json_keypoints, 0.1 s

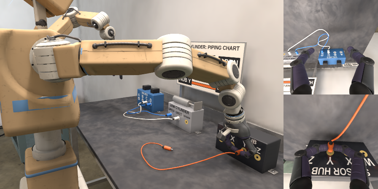R 578 -441 43, 33 1 -94, -3 100 0, 9, tips 0 -13 130, 0 12 130. L 409 261 230, 21 0 -98, 0 100 0, 92, tips 0 54 146, 0 -54 147. Base. Camera -38 -859 426, 46 85 -25, 88 -48 1
{"right": {"points": [538.0, -442.5, 156.5, 578.5, -455.7, 43.4, 577.8, -427.1, 43.4], "thumb": [0.0, -13.2, 129.7], "index": [0.0, 12.1, 130.2]}, "left": {"points": [384.2, 261.5, 347.6, 409.2, 317.4, 230.1, 409.4, 205.4, 230.3], "thumb": [0.0, 54.5, 146.0], "index": [0.0, -54.1, 146.6]}, "base": [0.0, 0.0, 0.000]}

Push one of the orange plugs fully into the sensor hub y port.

{"right": {"points": [539.8, -441.9, 156.8, 580.1, -450.8, 43.7, 579.6, -430.8, 43.7], "thumb": [0.0, -6.1, 125.9], "index": [0.0, 2.0, 124.8]}, "left": {"points": [384.4, 261.5, 347.5, 409.3, 317.5, 230.1, 409.5, 205.1, 230.3], "thumb": [0.0, 55.1, 146.2], "index": [0.0, -54.4, 146.6]}}
